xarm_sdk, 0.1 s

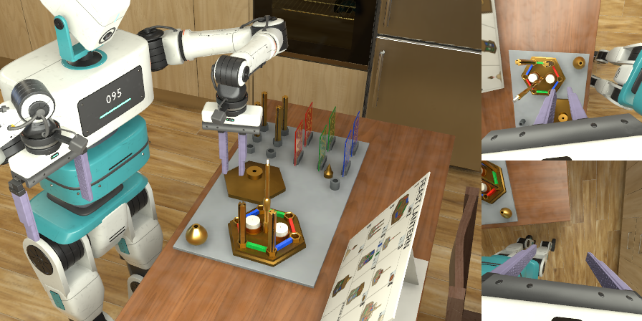R 274 -291 1167, 0 0 -100, 0 -100 0, 128. L 404 107 1080, 1 0 -100, -91 -42 0, 28. Base. Camera 1096 -835 1997, -46 65 -61, 82 57 -1
right.set_servo_cartesian([274.2, -290.7, 1167.1, -179.9, 0.0, 0.0])
right.set_gripper_position(850)
left.set_servo_cartesian([404.4, 106.7, 1080.1, -179.8, -0.4, -65.1])
left.set_gripper_position(185)
base.move(0.0, 0.0, 0.0)

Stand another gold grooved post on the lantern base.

right.set_servo_cartesian([274.1, -290.9, 1167.1, -180.0, 0.0, 0.0])
left.set_servo_cartesian([394.0, 141.8, 1080.7, -180.0, 0.3, -56.7])
base.move(0.2, 0.0, 0.0)
